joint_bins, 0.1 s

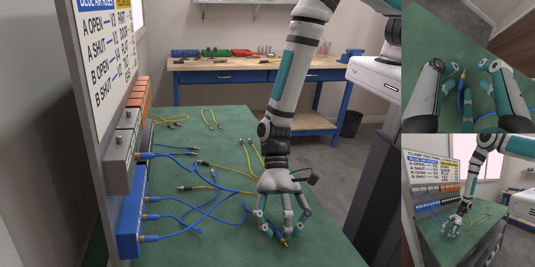R joints -23 62 108 -80 -39 124, 467 343 33, -1 67 -74, 95 -22 -21, 52, tips 0 -33 146, 31 -10 146, 19 27 146, -22 29 147, -35 -11 147. Torso joints 850. Base. Camera 662 797 520, 0 -90 -45, -100 -1 1

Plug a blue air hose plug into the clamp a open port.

128 128 128 128 128 128 87 128 128 128 128 128 128 128 128 128 129 126 128 130 129 127 128 128 128 128
